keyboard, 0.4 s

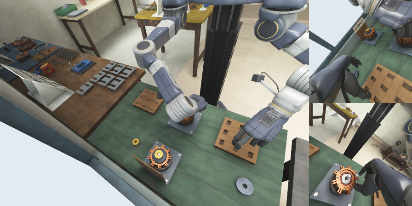R 81 541 370, 2 100 10, 62 -9 78, 16, tips 15 25 125, 15 69 126, 6 44 74, -10 40 66, -21 39 59. L 246 511 217, 0 100 0, 84 0 54, 87, tips 16 6 124, 24 -96 125, 6 -96 125, -10 -40 66, -22 -39 60. Base. Camera 1441, -13 77 63, 99 17 0

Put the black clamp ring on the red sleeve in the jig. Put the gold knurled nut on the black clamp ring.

R> a32 r18 s6 k2 e13 j1 z17 thumb 1 -3 0 index 1 2 0 L> a5 f10 s25 x14 thumb 0 -8 1 index 0 4 1 middle 0 3 0 little 0 0 -1
